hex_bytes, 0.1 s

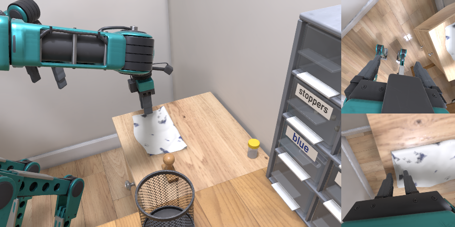R -117 604 822, 2 100 -5, 34 -5 -94, 30. L -397 455 780, 0 100 0, 91 0 -41, 94. Camera 633, -3 61 79, 100 6 0

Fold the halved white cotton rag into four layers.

801800847800800800AE1800800800800800800000
